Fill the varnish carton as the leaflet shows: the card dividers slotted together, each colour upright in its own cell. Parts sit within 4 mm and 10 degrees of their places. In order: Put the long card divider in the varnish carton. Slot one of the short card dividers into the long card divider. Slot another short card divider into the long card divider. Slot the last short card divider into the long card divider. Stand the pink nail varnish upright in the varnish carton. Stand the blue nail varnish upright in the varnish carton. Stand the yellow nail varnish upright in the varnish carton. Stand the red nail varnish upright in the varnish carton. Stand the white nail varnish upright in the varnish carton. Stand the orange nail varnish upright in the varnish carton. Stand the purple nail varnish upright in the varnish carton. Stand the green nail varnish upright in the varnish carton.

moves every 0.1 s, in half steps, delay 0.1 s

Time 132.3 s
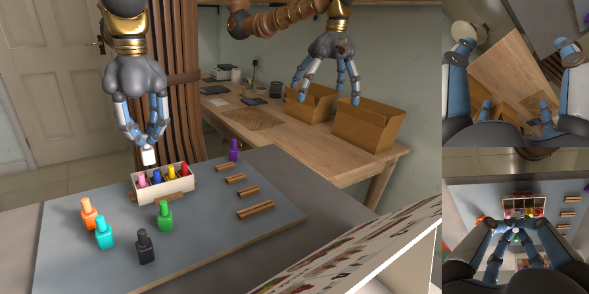C529 R454565378500600500594500467011t500486679i515500679m500516678r485500679e414517472 L582557448500600500421499439195t500610679i610500679m500390679r390500679e517513526

R475532508
R492536505t500507496i490499494m500491495r511499494
R500530502i489499494m500490495r512499494
R500518502t500508496i487499493m500488494r514499493
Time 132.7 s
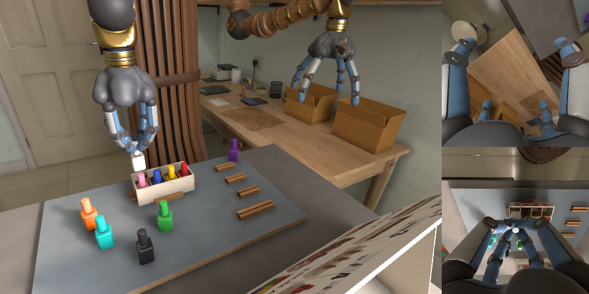C529 R448572380500600500595500470011t500486679i515500679m500516678r485500679e411517476 L582557448500600500421499439195t500610679i610500679m500390679r390500679e517513526

Rt500509495i486500492m500487493r515500492
R498500504t500510494i485500491m500486492r516500491
hold
Rr516499491
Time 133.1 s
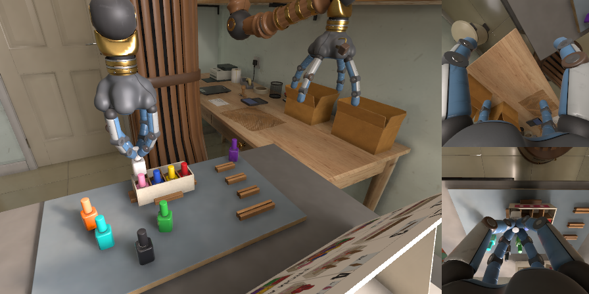C529 R448574380500600500595500470011t500486679i515500679m500516679r485500679e411517476 L582557448500600500421499439195t500610679i610500679m500390679r390500679e517513526

hold
hold
Rt500506497i490499495m500491495r511499494
R500500502
R498502502
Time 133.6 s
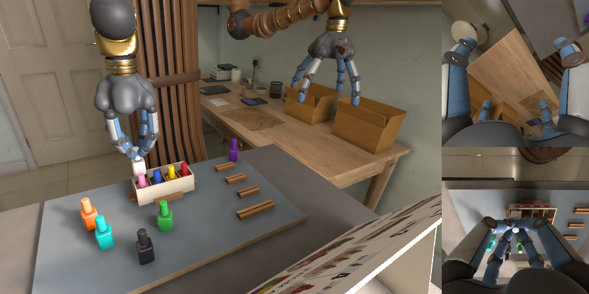C529 R448575380500600500595500470011t500485679i515500679m500516679r485500679e411517477 L582557448500600500421499439195t500610679i610500679m500390679r390500679e517513526

R498504502t500507496m499491495
R500504502
R500504502
R500504502
